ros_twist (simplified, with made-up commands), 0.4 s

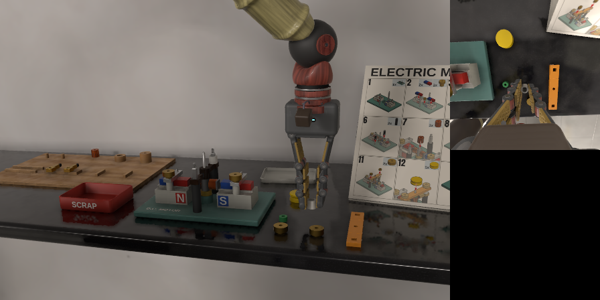R 344 -689 54, 0 1 -100, -28 -96 -1, 16. Camera -516 -565 376, 97 4 -26, 3 -100 -5

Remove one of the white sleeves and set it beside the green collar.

twist: {linear: {x: 0.000, y: 0.000, z: -0.066}, angular: {x: 0.00, y: 0.00, z: 0.00}}
gripper: {position: 0.012}
